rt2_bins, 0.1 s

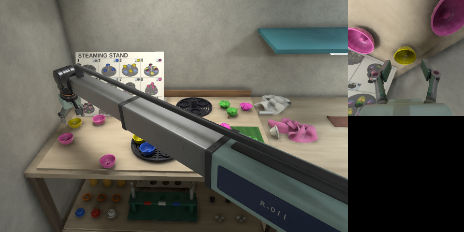R 1064 -388 860, 27 -13 -96, 43 90 0, 73. Base. Camera 272 268 1456, 35 -76 -55, -91 -40 -3

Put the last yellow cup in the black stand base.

0 128 128 126 128 128 128 62 128 128 128
